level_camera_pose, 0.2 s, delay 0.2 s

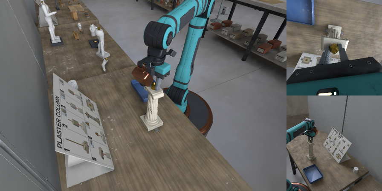R 56 460 558, 0 100 0, 76 0 -66, 27. Camera 717, 1 68 73, 100 -2 0
R514615389500600500576500434027

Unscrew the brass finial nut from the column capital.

R514615389500600500595500468022
